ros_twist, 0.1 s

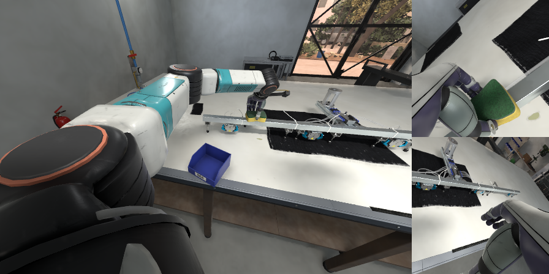R 623 9 346, 0 0 -100, 100 0 0, 93, tips 15 -10 122, 21 103 119, 4 105 123, -13 105 119, -28 101 98. L 657 478 148, 0 0 -100, -66 -75 0, 44, tips 16 -14 123, 21 -73 124, 4 -72 123, -13 -68 120, -28 -68 107. Camera 97 74 500, 41 67 -62, 85 -53 0

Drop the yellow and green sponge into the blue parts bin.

right_twist: {linear: {x: 0.000, y: 0.000, z: 0.000}, angular: {x: 0.00, y: 0.00, z: 0.00}}
right_gripper: {position: 0.093}
right_thumb: {thumb_x: 0.000, thumb_y: 0.000, thumb_z: 0.000}
right_index: {index_x: 0.000, index_y: 0.000, index_z: 0.000}
right_middle: {middle_x: 0.000, middle_y: 0.000, middle_z: 0.000}
right_ring: {ring_x: 0.000, ring_y: 0.000, ring_z: 0.000}
right_little: {little_x: 0.000, little_y: 0.000, little_z: 0.000}
left_twist: {linear: {x: -0.057, y: -0.020, z: 0.058}, angular: {x: 0.00, y: 0.02, z: -0.18}}
left_gripper: {position: 0.029}
left_thumb: {thumb_x: 0.000, thumb_y: 0.000, thumb_z: 0.000}
left_index: {index_x: 0.000, index_y: 0.000, index_z: 0.000}
left_middle: {middle_x: 0.000, middle_y: 0.000, middle_z: 0.000}
left_ring: {ring_x: 0.000, ring_y: 0.000, ring_z: 0.000}
left_little: {little_x: 0.000, little_y: 0.000, little_z: 0.000}
